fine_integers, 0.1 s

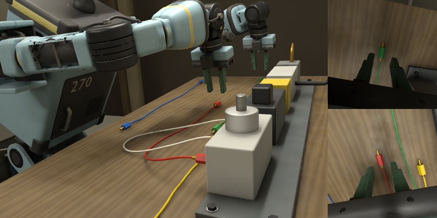R 522 70 61, 2 17 -98, 99 -14 0, 32. L 581 443 62, 1 19 -98, 100 -6 0, 32. Base. Camera 804 -784 263, -46 84 -27, 89 45 -9
52185,7008,6131,-22835,-19765,-1989,3239,58092,44319,6212,-21875,-20581,-2047,3170,0,0,0

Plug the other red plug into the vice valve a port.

51928,7769,5832,-22471,-20147,-1957,3279,58091,44475,5814,-21474,-21108,-1889,3170,13,-1,1
